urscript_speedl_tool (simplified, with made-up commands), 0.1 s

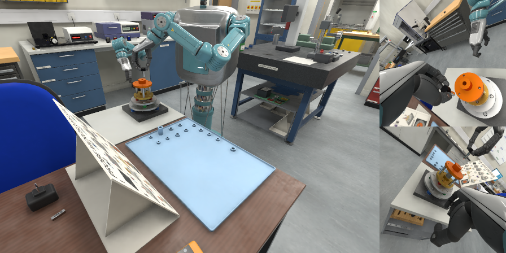R -355 400 1126, 1 100 0, 39 0 -92, 30, tips 16 16 107, 16 78 108, 6 44 74. L -216 257 930, 0 100 -1, 100 0 6, 15, tips 15 -32 124, 24 -61 125, 6 -63 125. Base. Camera 514, 2 53 85, 100 -3 0

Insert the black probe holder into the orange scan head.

right: speedl(in_tool([0.000, 0.000, 0.000, 0.00, 0.00, 0.00]), a=5)
right: rq_move(176)
right: set_thumb([0.000, 0.000, 0.000])
right: set_index([0.000, 0.000, 0.000])
right: set_middle([0.000, 0.000, 0.000])
left: speedl(in_tool([0.105, -0.050, 0.027, 0.00, 0.00, 0.00]), a=5)
left: rq_move(253)
left: set_thumb([0.000, 0.000, 0.000])
left: set_index([0.000, 0.000, 0.000])
left: set_middle([0.000, 0.000, 0.000])
set_base([0.000, 0.000, 0.00])
